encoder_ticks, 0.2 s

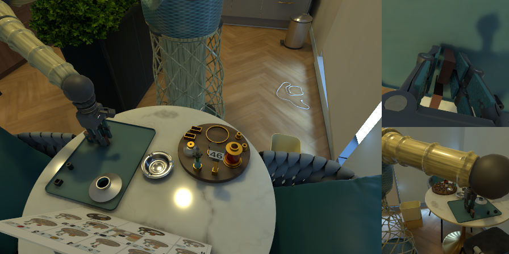R joints 66 79 87 118 73 70 -20, 545 -455 796, -1 0 -100, 88 -48 -1, 27. Torso joints 716. Camera 1170 -229 1431, -68 13 -72, 22 98 -3
2804,2948,3036,3388,2881,2840,1826,27,716

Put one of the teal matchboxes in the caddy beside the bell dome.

2805,2949,3036,3388,2882,2840,1824,11,716
